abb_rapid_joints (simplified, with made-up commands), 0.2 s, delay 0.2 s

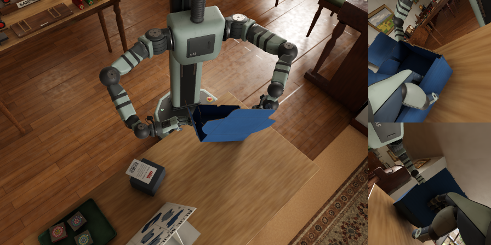R joints 95 62 50 88 -39 -59 -85, 477 -181 881, 6 79 -61, 5 61 79, 59, tips 13 4 105, 17 75 105, 4 75 105, -11 75 102. L joints 97 34 78 81 56 -39 -137, 496 97 807, -1 -6 -100, 24 97 -6, 4, tips 13 -32 103, 16 -49 103, 4 -49 102, -10 -46 100. Torso joints 609. Base. Camera 1161 -399 2017, -52 16 -84, 28 96 1
T_ROB_R: MoveAbsJ [94.6,61.6,50.4,88.3,-39.4,-58.7,-85.0], v10, fine, tool0;
T_ROB_R: g_MoveTo 58.6;
T_ROB_R: Set_thumb [12.6,3.9,104.9];
T_ROB_R: Set_index [17.2,75.2,105.3];
T_ROB_R: Set_middle [3.8,75.0,105.0];
T_ROB_R: Set_ring [-10.5,75.4,102.4];
T_ROB_L: MoveAbsJ [96.6,34.1,78.3,80.8,56.0,-39.2,-136.6], v10, fine, tool0;
T_ROB_L: g_MoveTo 3.8;
T_ROB_L: Set_thumb [13.4,-32.4,103.2];
T_ROB_L: Set_index [16.0,-49.1,103.2];
T_ROB_L: Set_middle [4.1,-48.5,101.9];
T_ROB_L: Set_ring [-10.0,-46.4,99.8];
Set_torso [608.7];
Set_base [0.0,0.0,0.0];

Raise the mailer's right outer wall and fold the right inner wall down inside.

T_ROB_R: MoveAbsJ [94.1,62.0,50.8,87.2,-39.8,-59.9,-84.4], v30, fine, tool0;
T_ROB_R: g_MoveTo 59.4;
T_ROB_R: Set_thumb [12.8,4.0,104.8];
T_ROB_R: Set_index [17.2,75.4,105.3];
T_ROB_R: Set_middle [3.5,76.2,105.0];
T_ROB_R: Set_ring [-10.6,75.5,102.4];
T_ROB_L: MoveAbsJ [97.0,33.1,77.6,80.7,56.5,-38.3,-136.7], v20, fine, tool0;
T_ROB_L: g_MoveTo 0.0;
T_ROB_L: Set_thumb [12.0,-63.9,84.1];
T_ROB_L: Set_index [17.0,-29.8,93.6];
T_ROB_L: Set_middle [4.3,-42.3,99.0];
T_ROB_L: Set_ring [-10.0,-46.7,99.8];
Set_base [0.1,0.1,0.0];
